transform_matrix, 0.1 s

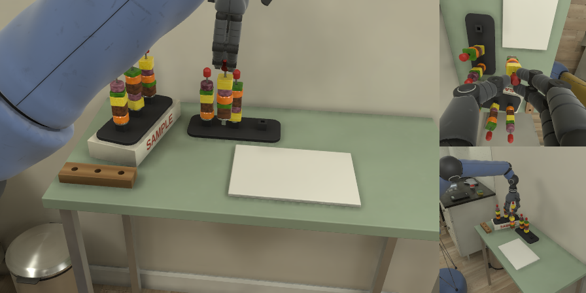R 636 -573 257, -4 8 -100, -99 10 5, 6, tips 0 -15 176, 15 15 178, -15 12 177. Base. Camera -336 -565 674, 83 0 -56, 1 -100 1
matrix: -0.101 -0.994 -0.040 0.636 -0.992 0.097 0.076 -0.573 -0.072 0.047 -0.996 0.257; gripper: 0.006; thumb: 0.000 -0.015 0.176; index: 0.015 0.015 0.178; middle: -0.015 0.012 0.177
base: 0.000 0.000 0.000

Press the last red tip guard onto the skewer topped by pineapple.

matrix: -0.101 -0.994 -0.036 0.665 -0.993 0.098 0.061 -0.617 -0.057 0.042 -0.997 0.257; gripper: 0.000; thumb: 0.000 -0.009 0.174; index: 0.015 0.010 0.176; middle: -0.015 0.011 0.177
